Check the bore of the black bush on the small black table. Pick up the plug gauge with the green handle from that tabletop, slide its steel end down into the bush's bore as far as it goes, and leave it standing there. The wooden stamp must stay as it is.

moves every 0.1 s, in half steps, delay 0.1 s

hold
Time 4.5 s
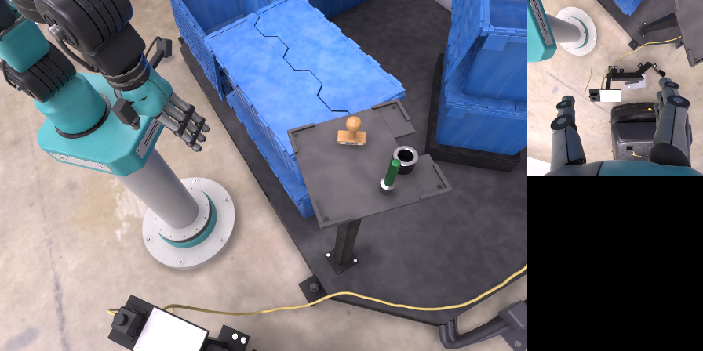C561 R444614332500600500595500469106t500436622i519562623m500562623r481562623

Ri500502499r500502499
Ri500509496r500509496
Ri500512494r500512494
Ri500520488r500520488
hold
Ri500512491r500512491
Ri500505496r500505496
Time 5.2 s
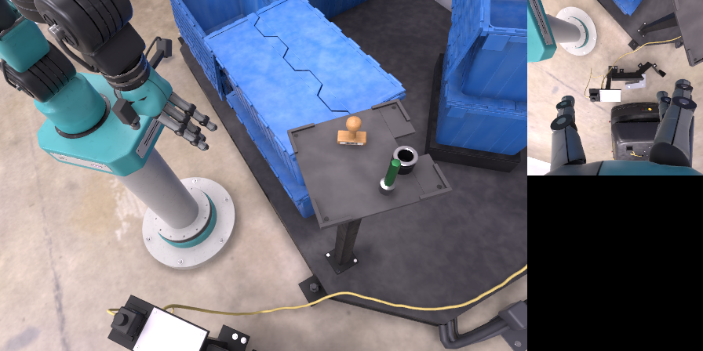C561 R444614332500600500595500469106t500436622i519582612m500562623r481582612

Ri500503497r500503497
hold
R511500500496496499500t500504500m500496500
R528502500492488497500t500507500m500493500
R548506501486480494500t500510500m500490500
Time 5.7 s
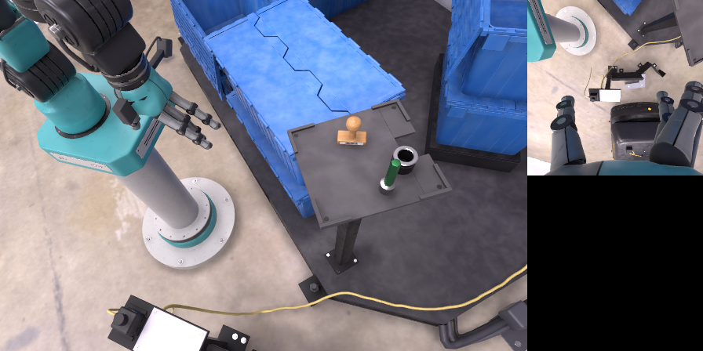C561 R446614332501600497596498473104t500439622i519586609m500559624r481586609

R564508500482474493500t500511500m500490500
R571508501477470491500t500510499m500489499
R572510500476468490500t500508499m500489499
R572512500476468490500t500506500m500489500
R574514501477470491500t500506500m500490500
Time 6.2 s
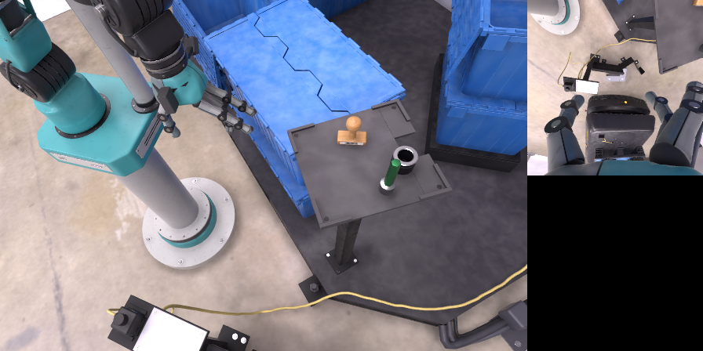C561 R462616332511598482599489497077t500452622i519586608m500544623r481586608

R572514502477470491500t500506500m500489500
R574516501477468491500t500508500m500488500
R571514501478468488500t500509500m500489500
R574516501478468488500t500509500m500495500
R569518500476470490500t500508500m500495500
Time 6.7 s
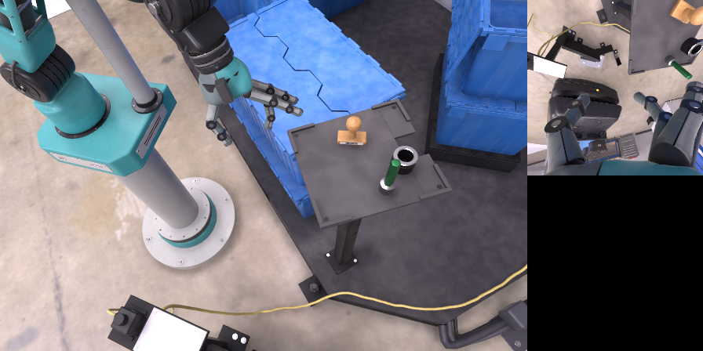C561 R482620332526591468594483528054t500460622i519586608m500529623r481586608

R571520501477470491500t500508500
R569520500477470491500t500507500
R572522500476468490500t500504500m500499500
R571522501476468490500t500505500
R569522500479468490500t500502499m500498499
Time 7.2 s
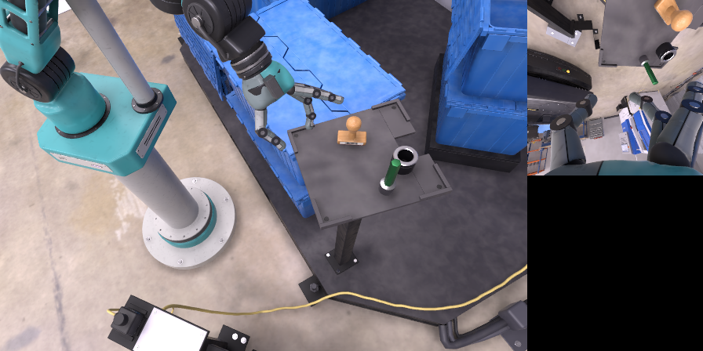C561 R500625332543581460581484556042t500469622i519586608m500525623r481586608

R571524498479468490500t500505499i500498502m500492498r500498502
R568524495478470488500t500502500i500500501m500500501r500500501
R567528497476470490500t500503500m500498500
R567528494477470491500t500501500m500504501
R562528492480470491500t500501500i500500499
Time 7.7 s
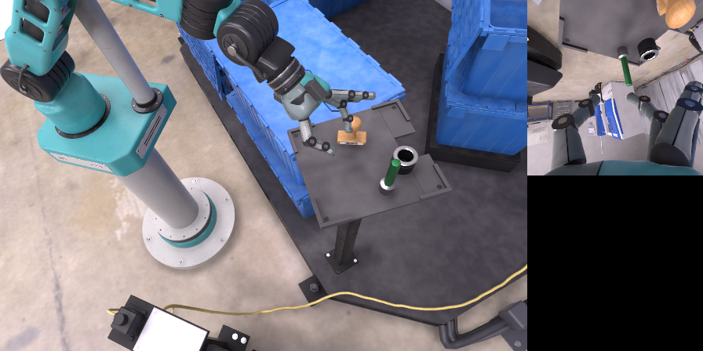C561 R521632332563567460559493581035t500473622i519585610m500523623r481585610

R552526491482474490500r500502498
R537522492485480493500i500503498r500502498
R527518493490486496500
R516508496494492497500
Ri500501499
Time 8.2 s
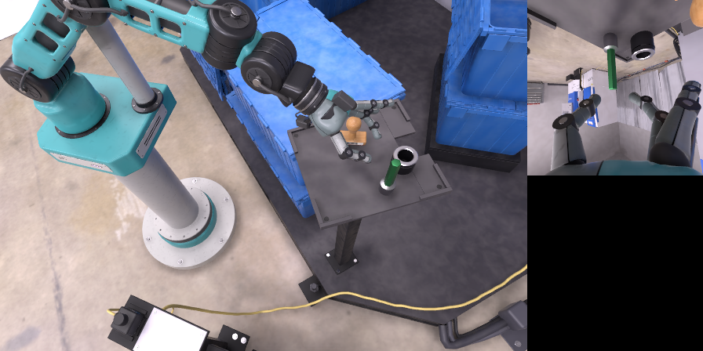C561 R530637330572559464545500589037t500473622i519586609m500525623r481584610

R500500500
hold
hold
R501502499
R511510489
R523520481
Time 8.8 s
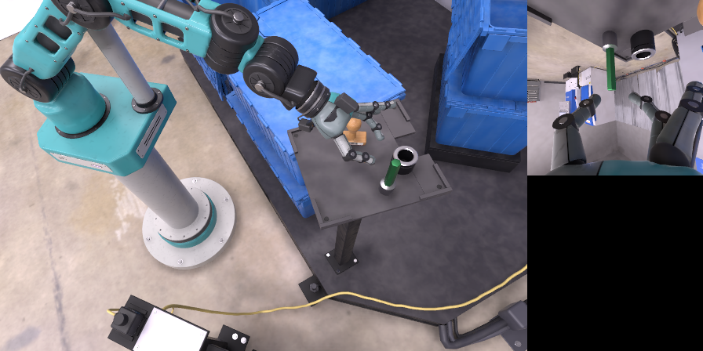C561 R531637330573559464544500590037t500473622i519586608m500525623r481584610

R531528475500502500500
R534528475
R530526479
R523518486
R513510493
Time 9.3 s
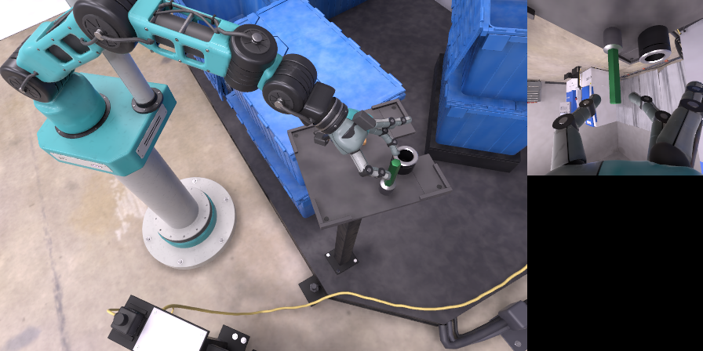C561 R538644324572559463545500589037t500473622i519586608m500525623r481584610

hold
hold
hold
hold
R499500504t500504500m500496500
Rt500507500m500493500
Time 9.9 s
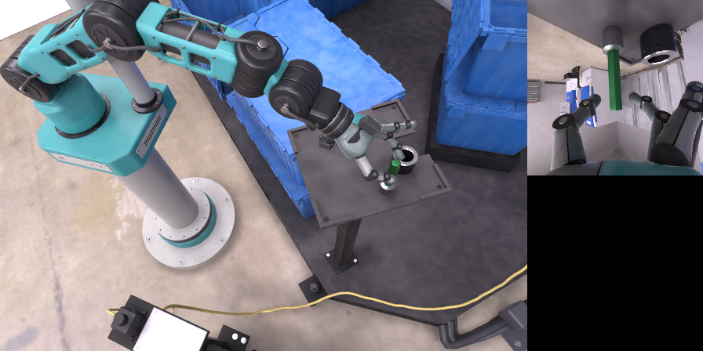C561 R539645324572559463545500589034t500474622i519586608m500524623r481584610

R499500504t500510500m500490500
Rt500512500m500489500
Rt500512500m500489500
Rt500506498i500499501m500492497r500501499
Rt500511495i500495504m500482491r500499501
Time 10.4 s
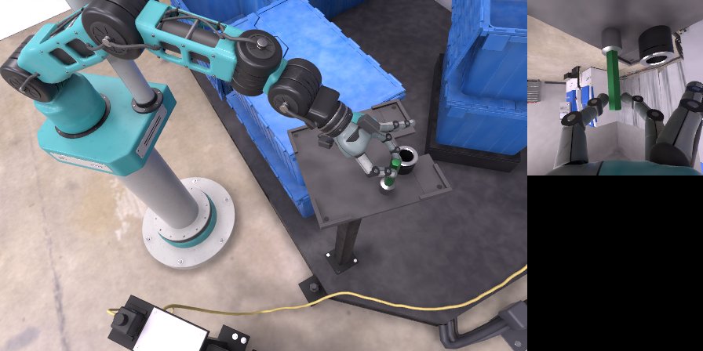C561 R539645324572558463545500589014t500485622i519586608m500514624r481584610

Rt500517491m500472484r500496503
Rt500519490i500495504m500472483r500495504
Rt500520490i500495504m500471483r500494505
Ri500495504m500471484r500495504
Rt500519491i500494504r500495504
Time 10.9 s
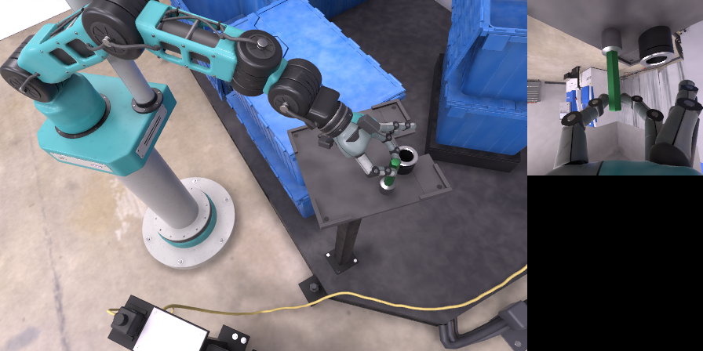C561 R539645324572559463545500589011t500486621i519579614m500512622r481578615

Ri500494504
Ri500494504
Ri500494503
Ri500495503
hold
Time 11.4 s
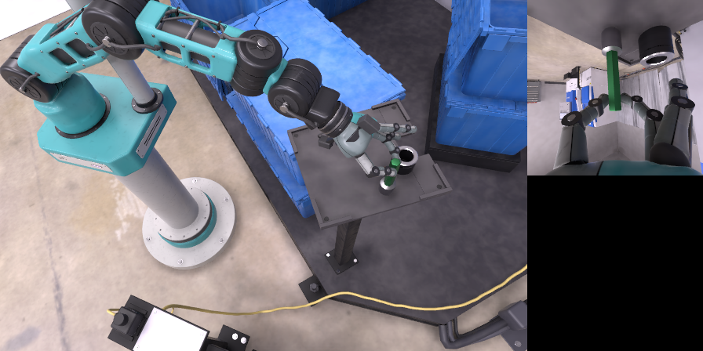C561 R539645324572559463545500589011t500486621i519570620m500512622r481575618

R500496500i500496502
R500484500500496500500
R501466501500490500500
R506444509500484500500
R514428520501478501500i500498501
R526434533503476500500
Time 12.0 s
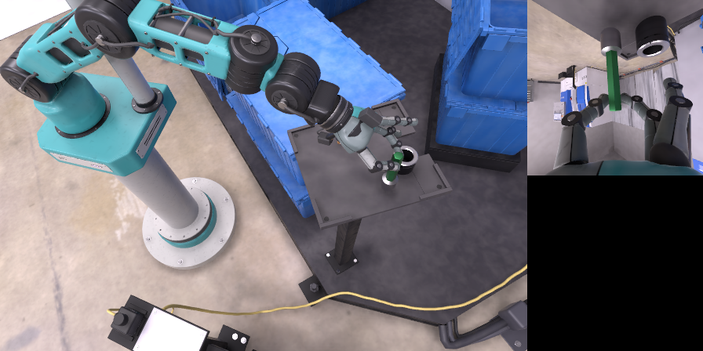C561 R540637326575559470537500593011t500486621i519567621m500512623r481575618

R536450543501476499500
R540482547500478500500
R533506540500482500500
R522520526500488500500
R510520513500492500500
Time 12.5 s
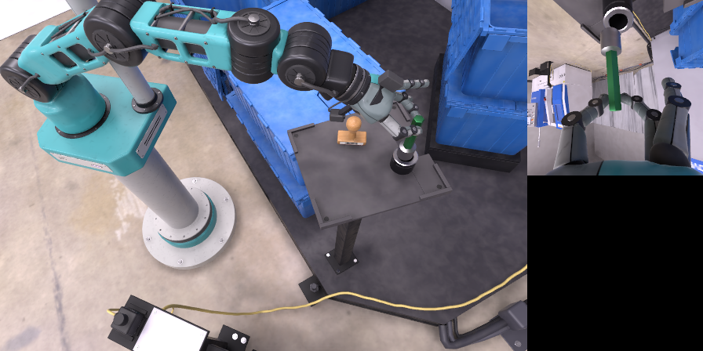C561 R549631337579559485519499598011t500486621i519565622m500512623r481575618

R503514503
R500504500501498499500
hold
hold
hold
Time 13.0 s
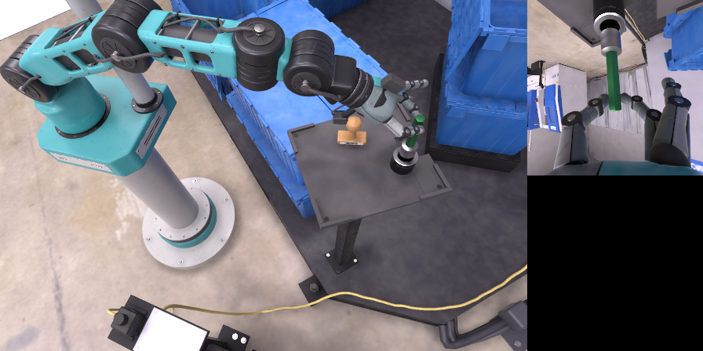C561 R549633337580559487517499599011t500486621i519565622m500512623r481575618

R501500499
R501502499501500501500
R501504499
R500504497501500501500
R500506500
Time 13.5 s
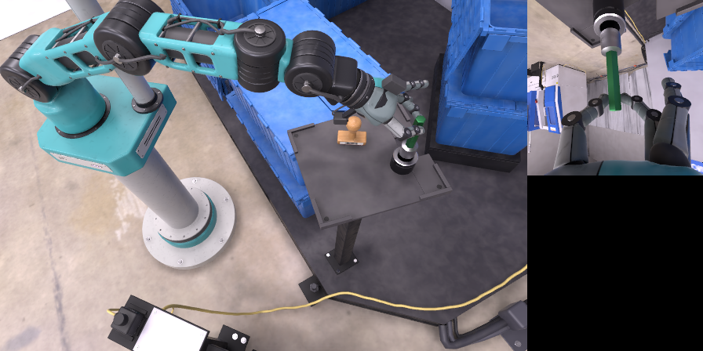C561 R549633337579560488517498599011t500486621i519565622m500512623r481575618

R500508500
R500510500
R499512499
R500510500
R500508500
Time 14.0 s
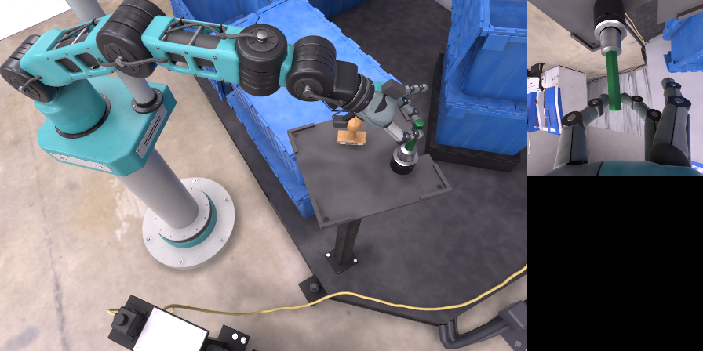C561 R549636337579560488517498599011t500486621i519565622m500512623r481575618

R500510500
R500510500
R500512500
R500512500
R500512500
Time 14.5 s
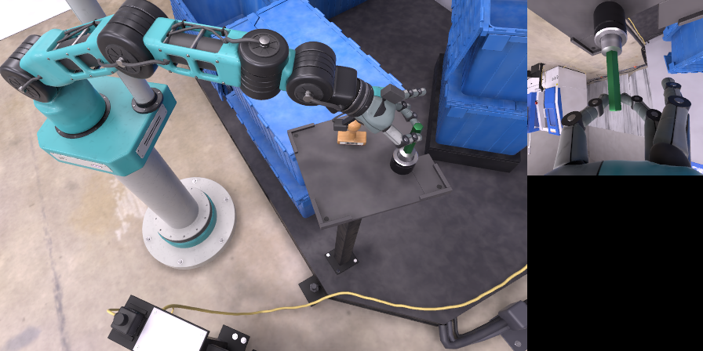C561 R549638337579560488517498599011t500486621i519565622m500512623r481575618

R500512500
R500512500
R500512500
R500512500
R500512500
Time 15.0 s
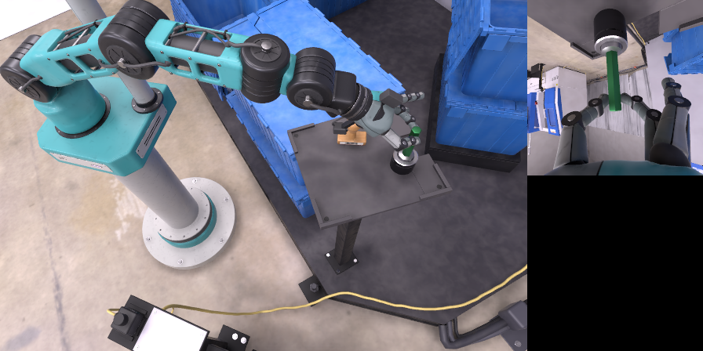C561 R549642337579560488517498599011t500486621i519565622m500512623r481575618

R500510500
R500512500
R500510500
R500510500
R501508499
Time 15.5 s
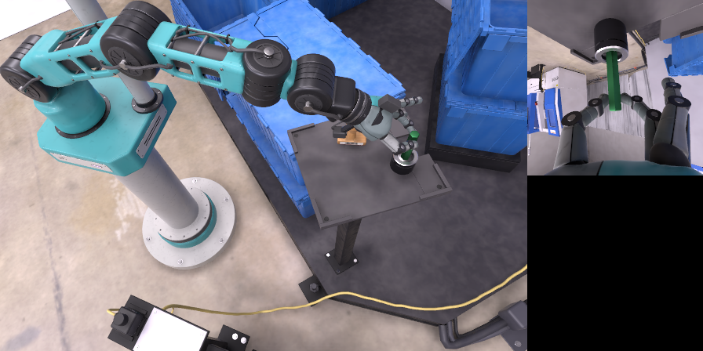C561 R549644337579560488517498599011t500486621i519565622m500512623r481575618

R501510499
R500506500
hold
hold
Rt500510496m500484493
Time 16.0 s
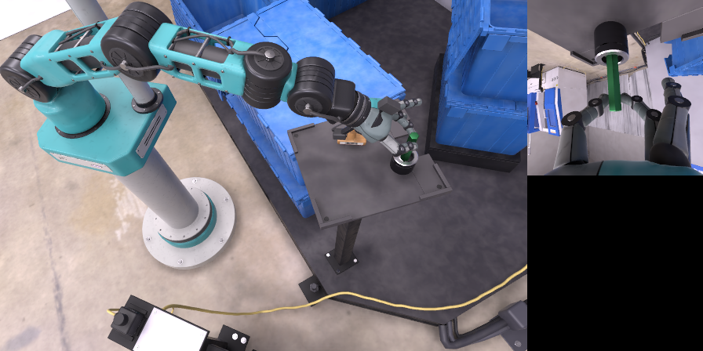C561 R549645337579560488517498599014t500485621i519565622m500514623r481575618

R500504500t500501500m500499500
Rt500499500m500501500
R500502500
R500500500t500499500
R500496500t500499500m500500499
R493492501t500495500i500501499m500504500r500501500
R483484503t500489500i500511494m500510500r500506496
R469474505t500487500i500516491m500513500r500508494
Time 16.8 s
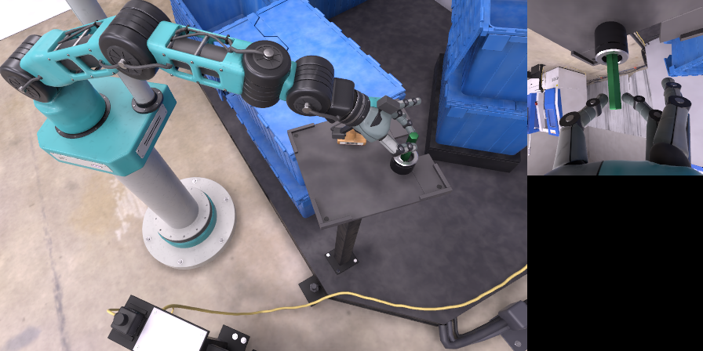C561 R547643337579560488517498599027t500478621i519570620m500520623r481577616

R456462506t500487500i500516490m500513500
R442448509t500487500i500510493m500512500r500504497
R433438512t500491500i500505496m500509500r500504497
R442438512r500503497
R456452509i500503497r500503497
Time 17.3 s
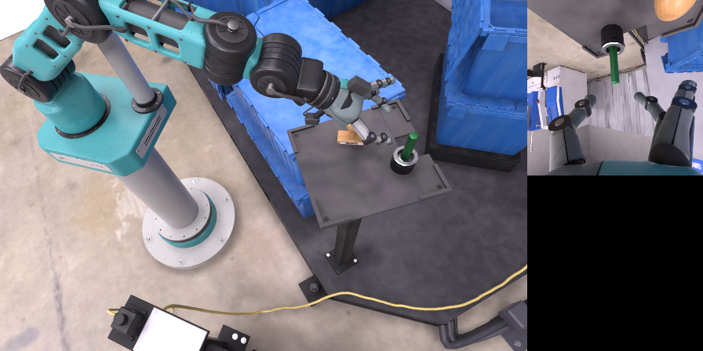C561 R534630340579560488517498599053t500465622i519583611m500534623r481583612

R476472504i500503497r500503497
R492490500r500502498
Ri500502498r500504496
R500500500
hold
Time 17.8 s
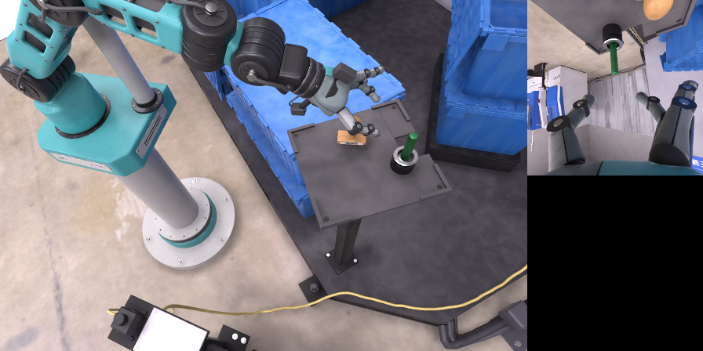C561 R531627340579560488517498599055t500464622i519582612m500535623r481582612

Ri500502498
hold
Ri500504496
hold
hold
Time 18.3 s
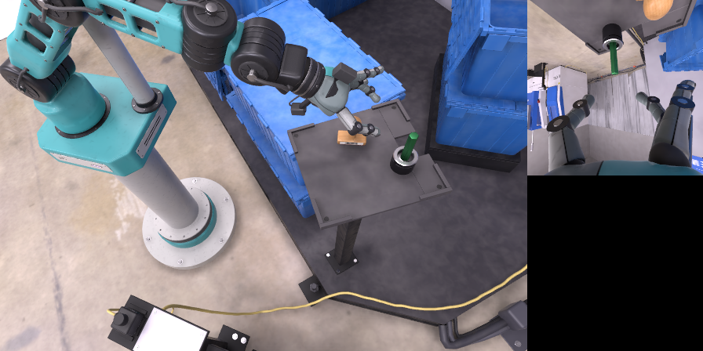C561 R531627340579560488517498599055t500464622i519582612m500535623r481582612

done
